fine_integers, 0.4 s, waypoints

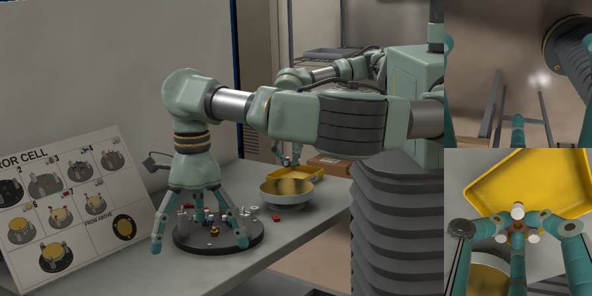R 280 -549 70, 1 0 -100, -97 24 -1, 16, tips 0 -16 147, 14 8 147, -14 8 147. L 535 283 213, 0 0 -100, 0 -100 0, 142, tips 0 82 147, 71 -41 147, -71 -41 147. Base. Camera 491 1294 647, 0 -96 -27, -100 2 -6
27991,-54907,7001,-19365,24638,-4,1599,0,-1598,14653,1388,823,14676,-1379,785,14701,53468,28310,21338,-31413,0,32,14210,0,8200,14657,7110,-4105,14652,-7109,-4104,14653,0,0,0

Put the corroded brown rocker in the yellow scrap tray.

26709,-56910,5159,-19624,24527,-37,72,0,-1271,14515,879,503,14407,-867,481,14479,53495,28322,21344,-31427,-3,32,14210,0,8202,14656,7110,-4105,14652,-7110,-4104,14652,1,29,10
